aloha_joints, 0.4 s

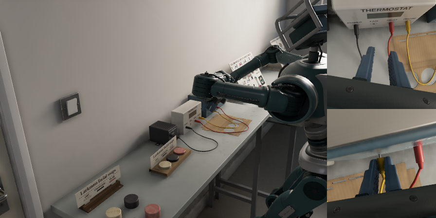R joints 97 37 -118 94 -111 53 -113, 571 -190 897, 43 1 -90, 2 -100 0, 11. L joints 101 28 -103 111 66 -68 73, 495 35 1001, 50 -15 -86, -29 -96 0, 24. Torso joints 406. Base. Camera -221 1359 1604, 55 -74 -37, -81 -58 -4
[1.767, 0.483, -1.799, 1.934, 1.159, -1.182, 1.279, 0.22, 1.697, 0.653, -2.060, 1.647, -1.944, 0.930, -1.976, 0.10, 0.406, 0.000, 0.000, 0.000]

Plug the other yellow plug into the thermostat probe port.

[1.766, 0.483, -1.800, 1.931, 1.159, -1.181, 1.277, 0.22, 1.693, 0.645, -2.056, 1.627, -1.944, 0.923, -1.984, 0.00, 0.406, 0.000, 0.000, 0.000]
